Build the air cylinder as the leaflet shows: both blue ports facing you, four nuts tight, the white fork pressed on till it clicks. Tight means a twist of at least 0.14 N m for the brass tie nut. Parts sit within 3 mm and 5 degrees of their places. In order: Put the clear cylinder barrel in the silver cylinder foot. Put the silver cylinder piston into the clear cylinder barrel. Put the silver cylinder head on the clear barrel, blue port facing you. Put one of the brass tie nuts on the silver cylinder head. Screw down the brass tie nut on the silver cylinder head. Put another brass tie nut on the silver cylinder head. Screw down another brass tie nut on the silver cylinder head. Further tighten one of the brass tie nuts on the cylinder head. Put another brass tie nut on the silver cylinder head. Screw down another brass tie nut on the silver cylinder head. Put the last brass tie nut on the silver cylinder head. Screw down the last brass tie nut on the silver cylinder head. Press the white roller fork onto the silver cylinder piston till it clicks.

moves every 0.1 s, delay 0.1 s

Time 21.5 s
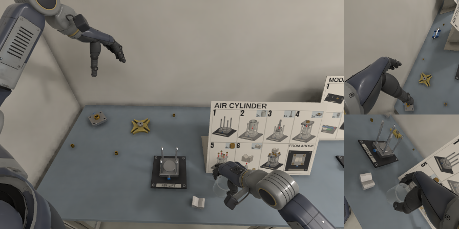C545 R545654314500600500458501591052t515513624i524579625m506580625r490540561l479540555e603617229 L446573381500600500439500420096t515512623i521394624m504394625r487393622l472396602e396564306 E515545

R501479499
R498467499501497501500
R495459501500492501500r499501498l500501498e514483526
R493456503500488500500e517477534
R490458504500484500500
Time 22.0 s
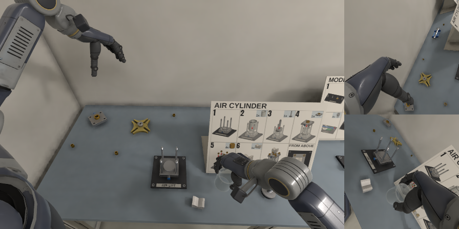C545 R544638315500600500451500587052t515513624i524579625m506580625r490540558l479540552e606613235 L446573381500600500439500420096t515512623i521394624m504394625r487393622l472396602e396564306 E515545

R488462504500483500500
R487464504500482500500r500502499l500501499
R483468505500482500500
R477476508500483500500
R471486511500483500500
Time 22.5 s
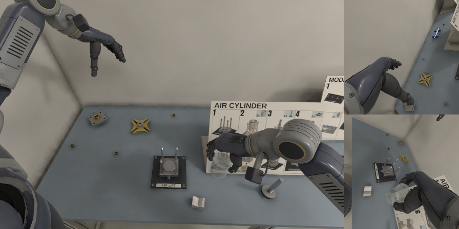C545 R536619318500600500426500567052t515513624i524579625m506580625r490542556l478542551e611600255 L446573381500600500439500420096t515512623i521394624m504394625r487393622l472396602e396564306 E515545

R467494513500482501500e485487536
R464499514500482501500e481489535
R464502515501483500500e477491534
R463503514501483500500e474493532
R463503514500483500500e471493531
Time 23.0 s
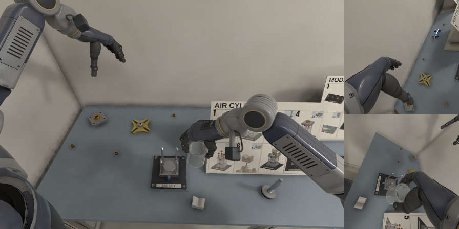C545 R517617326501600500408501538052t515513624i524579625m506580625r490542556l478542550e602593274 L446573381500600500439500420096t515512623i521394624m504394625r487393622l472396602e396564306 E515545

R464504514500483500500e468493529
R465504514501483501500e467493526
R468504512501484501500e468493522
R474503510501487500500
R483501506500492500500
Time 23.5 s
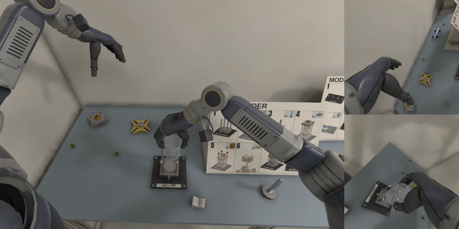C545 R497620334501600500400501506052t515513624i524579625m506580625r490542556l478542550e582588291 L446573381500600500439500420096t515512623i521394624m504394625r487393622l472396602e396564305 E515545

hold
R500499499t502514498
R501499498501500501500
hold
hold
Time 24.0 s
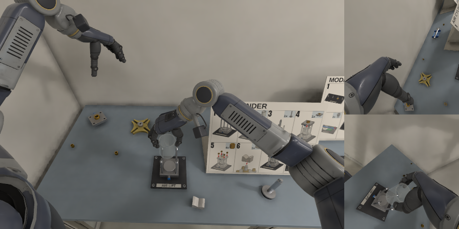C545 R495620335500600500400500503052t516513624i524579625m506580625r490542556l478542550e580588292 L446573381500600500439500420096t515512623i521394624m504394625r487393622l472396602e396564305 E515545

hold
R501500498
R502500498
hold
hold
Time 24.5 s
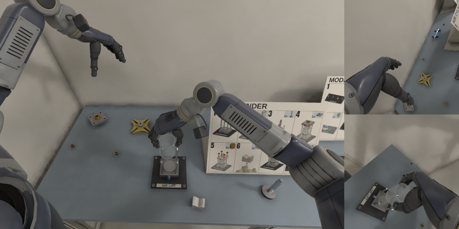C545 R495620335500600500400500503052t516513624i524579625m506580625r490542556l478542550e580588292 L446573381500600500439500420096t515512623i521394624m504394625r487393622l472396602e396564305 E515545

hold
R504510498t500514499
R506521497501500500500
R505529497
R502533498e500514493
R501534499
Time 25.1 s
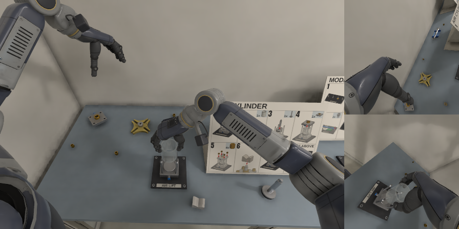C545 R496628334500600501400500503052t515513625i524579625m506580625r490542556l478542550e581593290 L446573381500600500439500420096t515512623i521394624m504394625r487393622l472396602e396564305 E515545

R500531499
R500523498
R501516498501500500500
R501511499
R501508499
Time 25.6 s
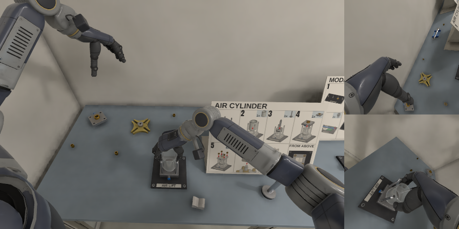C545 R496644334501600501400501503052t515513625i524579625m506580625r490542556l478542550e580600286 L446573381500600500439500420096t515512623i521394624m504394625r487393622l472396602e396564305 E515545

R500507499
R500507498
hold
hold
hold
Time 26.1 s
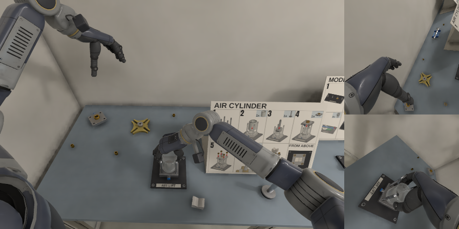C545 R496647335499600502400499503052t515513625i524579625m506580625r490542555l478542550e580601285 L446573381500600500439500420096t515512623i521394624m504394625r487393622l472396602e395564306 E515545

Rt500507500i500496500m500497500
Rt500501500i500500501m500499500
Rt500498500i500502500m500501500
Rt500497500i500502500m500503500
Rt500496500i500503500m500504500
Rt500493500i500508500m500508500r500499502l500499501
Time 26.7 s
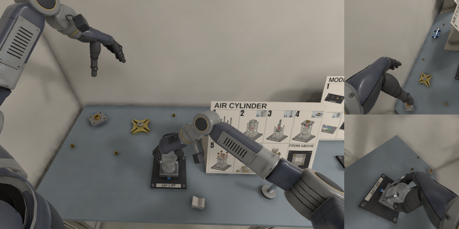C545 R496647335499600502400499503058t515510625i524582626m506583625r490542555l478542550e580601285 L446573381500600500439500420096t515512623i521394624m504394625r487393622l472396602e395564306 E515545

Rm500506500r500499504l500499503
R499501498r500498510l501498506
Rr500499510l501499504
Rr500500509
Rr500501508l500500502
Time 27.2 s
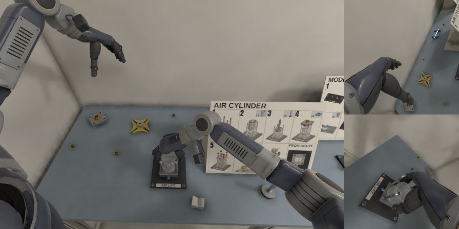C545 R497647335499600502400499504070t515505625i524589626m506589625r491538563l479540555e580602285 L445573381500600500439500420096t515512623i521394624m504394625r487393622l472396602e395564306 E515545

Rr499502507
Rr499503507
Rr499504507l500499503
hold
R494493499t500507500i499493500m500492500r500503501
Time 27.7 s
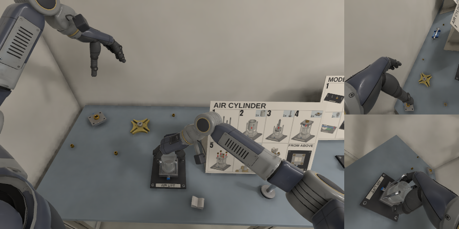C545 R497647335499600502400499504070t515504625i524589626m506589625r490538568l479539558e580602284 L445573381500600500439500420096t515512623i521394624m504394625r487393622l472396602e395564306 E515545

R493480499t500511500i499489500m500488500r500503498e497486511
R498467498499500498500t500511500i500489500m500488500r500502498e503481511
R509463493499502498500t500510500i500489500m500489500e511483505
R527470492500505499500t500505499i500498499m500497499r500500499e522491493
R542485488500508500500t502519497i499492499m500491497r500500497l501501498e531501480
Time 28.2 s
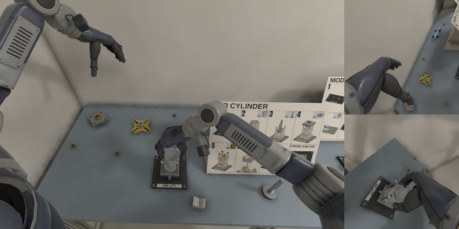C545 R500634333500600502400500507053t514513625i524580626m506581627r490540566l478539560e585597286 L446573381500600500439500420096t515512623i521394624m504394625r487393622l472396602e397564305 E515545

R554498485499511499500t503529493i498482497m500479494
R562505484498511497500t503529491i498472497m501467493r500500497l501501497
R570507484497511496500t501519494r500500497l501500497
R565505486498512500500t501510496i497477496m501467493r500500497e529508461
R553501487499512500500t497476507i501506502m501506504r500500502l500499502e523504465
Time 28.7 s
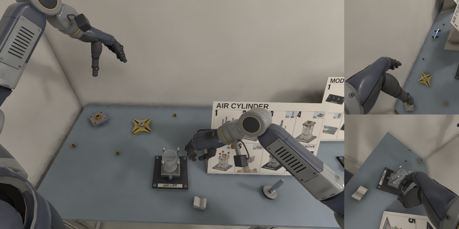C545 R526632327499600501404499527003t518546616i523564623m506564620r490540562l479540556e601601270 L447573381500600500439500421096t515512623i521394624m504394625r487393622l472396602e396564306 E515545

R545499488499511499500t497474508r500500502e519504465
R542498488499511498500r500499503e516504464
R545497487499511499500r500500502l500500502e513503463
R549497487500511500500e511503463
R551497487500511500500e509502465
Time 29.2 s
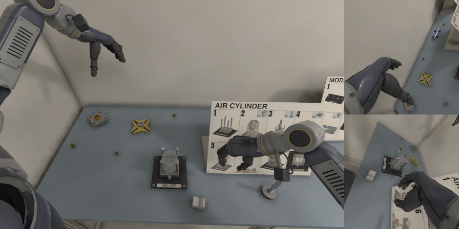C545 R552631321500600500412500547036t515522624i524572625m507572625r490540565l479539559e612604248 L446573381500600500439500420096t515512623i521394624m504394625r487393622l472396602e396564305 E515545

R551497486499511500500e506501467
R549497487500512500500e504500469
R546497488500511499500e503499472
R543496488500510499500e502498477
R537497490499509500500e502497482
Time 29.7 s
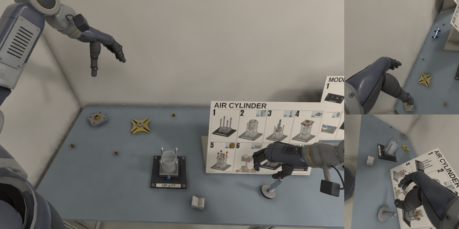C545 R578630314500600500423500564037t515521624i524572625m507572625r490540566l479539559e614605230 L446573381500600500439500420096t515512623i521394624m504394625r487393622l472396602e395564306 E515545

R529498492499507500500
R519498494500504499500
R509499497
hold
hold
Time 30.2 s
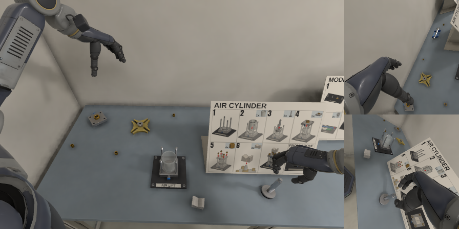C545 R589629311500600500429500571037t515521624i524572625m507572625r490540566l479539559e614604223 L446573381500600500439500420096t515512623i521394624m504394625r487393622l472396602e395564306 E515545

hold
hold
hold
R499499499
hold
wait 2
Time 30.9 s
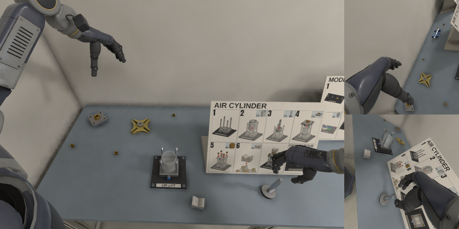C545 R589629311500600500429500571037t515521624i524572625m507572625r490540566l479539559e614604223 L446573381500600500439500420096t515512623i521394624m504394625r487393622l472396602e395564306 E515545

R500510499
R500521499
R500525499
R501524499
R500520499
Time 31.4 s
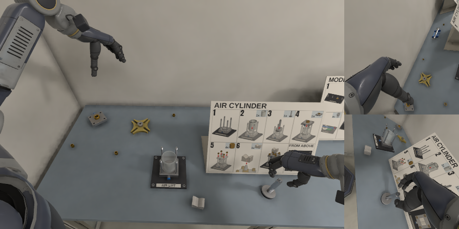C545 R589638311500600500429500571037t515521624i524572625m507572625r490540566l479539559e611608222 L446573381500600500439500420096t515512623i521394624m504394625r487393622l472396602e395564306 E515545

R500514499
R500507499
R499502499
Re502497500
hold
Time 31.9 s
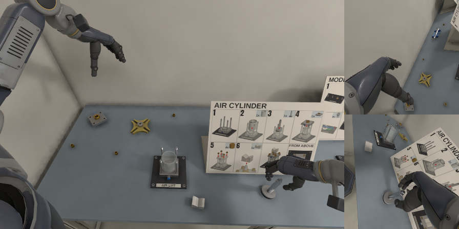C545 R589643312500600500429500571037t515521624i524572625m507572625r490540566l479539559e609611221 L446573381500600500439500420096t515512623i521394624m504394625r487393622l472396602e395564306 E515545

hold
R500500499t500505500i500497500m500496500
Ri500496500
Rt500505500m500496500
Rt500504500i500496500m500496500
Rt500504500i500496500m500496500
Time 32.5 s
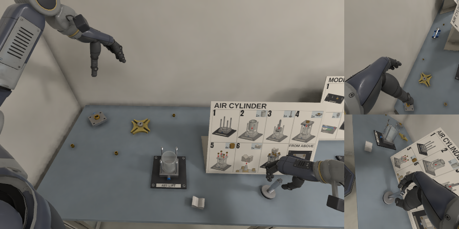C545 R589643312500600500429500571027t515526624i524568625m507568625r490540566l479539559e609610221 L446573381500600500439500420096t515512623i521394624m504394625r487393622l472396602e395564306 E515545

Rt500504500i500496500m500496500
Rt500504500i500496500m500495500
Rt500504500i500496500m500496500
Rt500504500i500496500m500495500
Rt500504500i500496500m500495500
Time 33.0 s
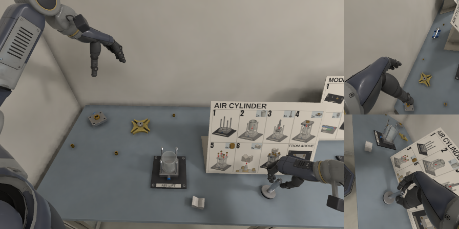C545 R589643312500600500429500571016t515531624i524562625m507562625r490540566l479539559e609610221 L446573381500600500439500420096t515512623i521394624m504394625r487393622l472396602e395564306 E515545

Rt500504500i500496500m500495500
Rt500502500i500496500m500495500
Rt500499500i500495500m499500500
Rt500505498i499499499m499499499
Rt501511497i499499499m499498498r500500498l500501499
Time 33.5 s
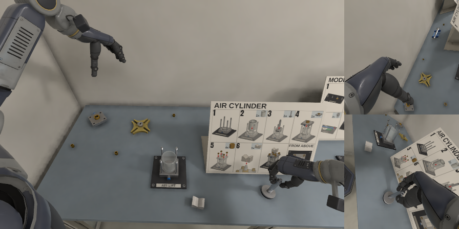C545 R589643312500600500429500571011t515532625i524557626m506557625r490540566l479539559e609610221 L446573381500600500439500420096t515512623i521394624m504394625r487393622l472396602e395564306 E515545

Rt501514496i499498499m500496498r500500497l501500497
Rt501509498m500497499
R500497499t501507498m500496499r500500497l501500497
R500485499i499495498r500500497
R498471500m500496498l500500498
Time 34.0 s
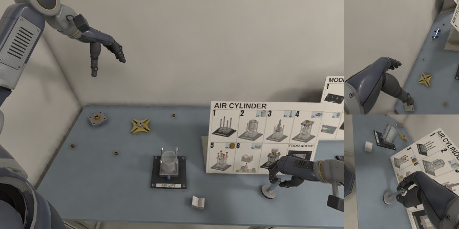C545 R589642311500600500429500571008t515535624i524559626m506557625r490540562l479539556e609610221 L446573381500600500439500420096t515512623i521394624m504394625r487393622l472396602e395564306 E515545

R488462502t501508498r500500497l500500498
R476461505500498500500t501509497m500496498l500500498e514483519
R465466507500497500500t501511497i499495498r500501497l500501498e512484525
R458473509500497500500i499494498l500501498e508487530
R453483511500496501500e503491533
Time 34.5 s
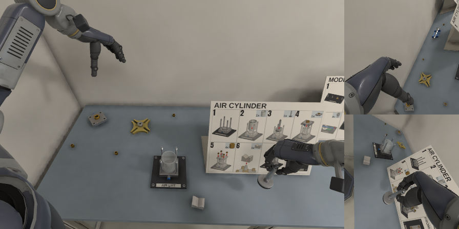C545 R577624315501600500427500569008t515535624i524559625m506556625r491540558l479540553e615602229 L446573381500600500439500420096t515512623i521394624m504394625r487393622l472396602e395564306 E515545

R450492512500496501500r499501499l500501499e499494535
R449497512500497500500e495497536
R449498511501497500500e492497538
R449497511501496500500t501510497r500501499l500501499e490495540
R449496511500496501500e487493542
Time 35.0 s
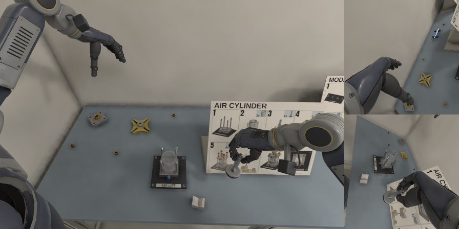C545 R550620321500600500423501563008t515535624i524559625m506556625r490541557l478541552e614599248 L446573381500600500439500420096t515512623i521394624m504394625r487393622l472396602e395564306 E515545

R450493512500497501500e483491543
R450490512501497500500e480489543
R450488511501496500500e477487542
R451488511501496500500e474486541
R451488511501497500500e471486538
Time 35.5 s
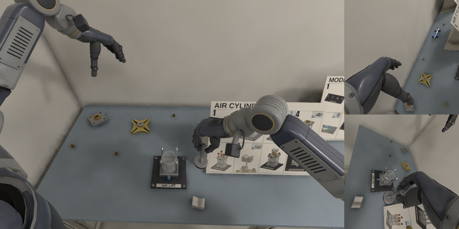C545 R522616328501600500418501558008t515535624i524559625m506556625r490542556l478542551e605593271 L446573381500600500439500420096t515512623i521394624m504394625r487393622l472396602e396564305 E515545

R451488511500497501500e468487535
R453489510500496501500e465486532
R458493509501497500500e468489525
R473504505501498500500e479498513
R490514501e492506502
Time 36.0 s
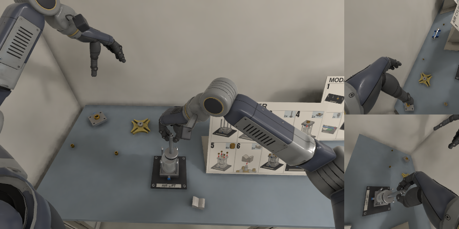C545 R497612335501600500415501553008t515535624i524559625m506556625r490542556l478542551e588586290 L446573381500600500439500420096t515512623i521394624m504394625r487393622l472396602e396564305 E515545

R499512499
hold
hold
hold
R502503498500500502500
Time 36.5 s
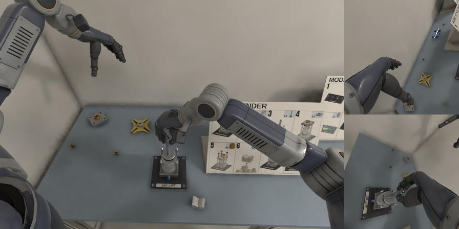C545 R496616335501600500415501552008t515535624i524559625m506556625r490542556l478542551e585587290 L446573381500600500439500421096t515512623i521394624m504394625r487393622l472396602e396564305 E515545

R504507498500500504500
R504508498
R503507498
R501508498
R500510498
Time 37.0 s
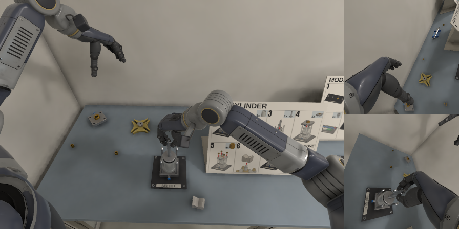C545 R497620335497600500415498552008t515535624i524559625m506556625r490542556l478542551e587591288 L446573381500600500439500420096t515512623i521394624m504394625r487393622l472396602e396564305 E515545

R500516499
R501521499
R501523498
R501522498e500509495
R501516499e501505496
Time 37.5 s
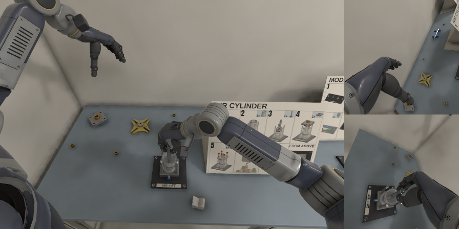C545 R497630335497600500415498552008t515535624i524559625m506556625r490542556l478542551e587596285 L446573381500600500439500420096t515512623i521394624m504394625r487393622l472396602e396564305 E515545

R501510499
R501504499
R501501498
hold
hold
hold
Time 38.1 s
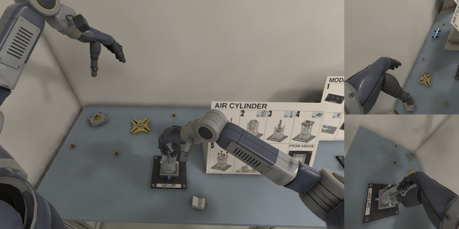C545 R497635335497600500415498552008t515535624i524559625m506556625r490542556l478542551e587599283 L446573381500600500439500420096t515512623i521394624m504394625r487393622l472396602e396564305 E515545

R500499499
Rt500505499i499497499m500498499
Rt501500500i500500501m500499500
Rt500499500i500502500m500502500
Rt500497500i500503500m500503500
Rt500497500i500504499m500505500
Rt500492500i500508500m500509500r500499502l500499501
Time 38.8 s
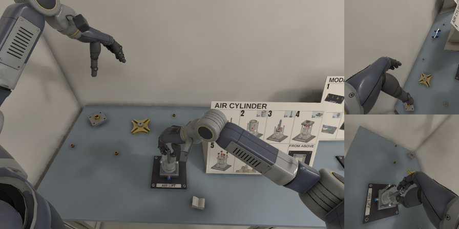C545 R497635335497600500415498552013t515533625i524562625m506559625r490542556l478542551e587598283 L446573381500600500439500420096t515512623i521394624m504394625r487393622l472396602e396564305 E515545

Rt500490500i500509500m500512500r500499506l501497503
Rr500500505l500499504
Rr500499503l500499503
Rr500500502l500501504
Rr500500502l501499504
